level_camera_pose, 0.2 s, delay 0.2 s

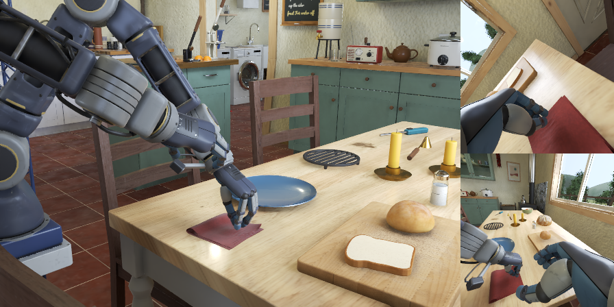R -59 207 735, -6 71 70, 100 0 8, 52, tips 13 7 104, 17 72 105, 4 72 105, -10 73 102. L 13 389 855, 1 100 -1, -82 1 57, 0, tips 11 -36 103, 20 -44 106, 2 -46 107, -10 -44 102. Camera 423, 0 27 96, 100 0 0
R485552434494571570600500508052t500500500i500500500m500500500r500500500 L503597464501600499418501557000t500500500i500500500m500500500r500500500

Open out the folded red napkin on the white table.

Rm500501500 L503597464501600499418501557043t501525501i499477500m501478500r500479500
